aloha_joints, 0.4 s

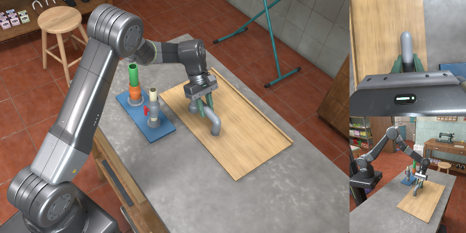R joints -5 56 70 -28 68 126, 644 -102 67, -14 -45 -88, -96 29 0, 28. Torso joints 447. Base. Camera -35 -462 958, 51 37 -77, 62 -79 3
[-0.091, 0.975, 1.215, -0.488, 1.191, 2.199, 0.26, 0.447, 0.000, 0.000, 0.000]

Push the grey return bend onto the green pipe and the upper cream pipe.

[-0.104, 0.902, 1.209, -0.471, 1.270, 2.169, 0.00, 0.447, 0.000, 0.000, 0.000]
